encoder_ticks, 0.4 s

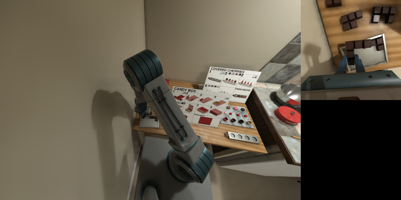R joints -52 42 -11 125 20 12 32, 370 268 73, 7 -1 -100, -13 -99 0, 21. Torso joints 614. Base. Head 8 54. Camera -4 161 816, 58 8 -81, 14 -99 0
1455,2521,1921,3470,2277,2185,2407,21,614,0,0,2048,2139,2662

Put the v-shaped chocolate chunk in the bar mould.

1464,2547,1980,3488,2234,2127,2341,17,614,0,0,2048,2139,2662
